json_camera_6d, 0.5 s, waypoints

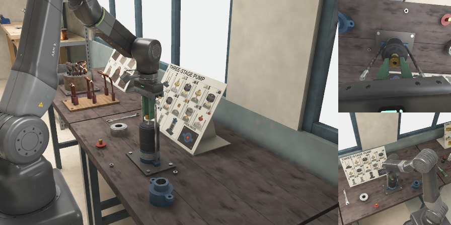R -71 5 1110, 0 93 37, -64 -28 71, 24. Base. Camera 606, 0 -93 -37
{"arm": {"position": [-0.071, 0.005, 1.110], "rotation": [-0.767, 0.233, -0.598, -0.642, -0.282, 0.713], "gripper": 0.024}, "base": [0.000, 0.000, 0.000]}

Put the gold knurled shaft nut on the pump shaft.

{"arm": {"position": [-0.071, 0.013, 1.113], "rotation": [-0.767, 0.234, -0.597, -0.642, -0.283, 0.713], "gripper": 0.000}, "base": [0.000, 0.000, 0.000]}
